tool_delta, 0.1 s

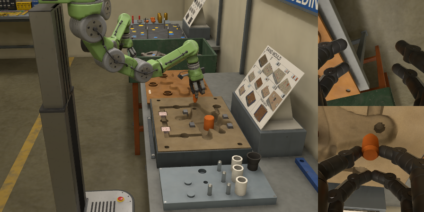R 207 732 1671, 21 98 4, -25 1 97, 17, tips 18 -17 147, 18 16 146, -18 6 143, -18 -5 143. L -210 696 2104, 0 100 0, -97 0 25, 63, tips 18 39 147, 18 -39 147, -18 -39 147, -18 39 146. Base. Camera 891, 0 43 90, 100 0 0

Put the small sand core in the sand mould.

R499517524499499500485t500519492i500473488m500486493r500514493 L500500500500500500500t500499500i500500500m500500500r500500500 B500500500
